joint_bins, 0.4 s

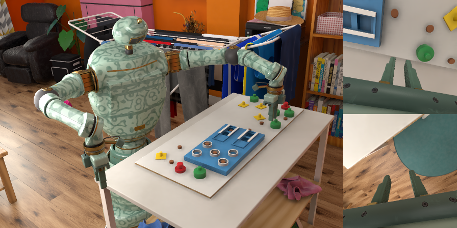R joints 119 43 -108 65 -110 104 -102, 643 -360 106, 0 0 -100, 100 -1 0, 41. L joints 117 52 -107 62 133 -105 61, 620 456 95, 0 0 -100, -34 94 0, 21. Torso joints 185. Base. Camera 1589 -587 786, -79 43 -43, 50 86 -6

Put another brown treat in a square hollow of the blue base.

128 128 128 127 128 128 128 94 135 177 126 193 113 132 144 76 128 128 128 128
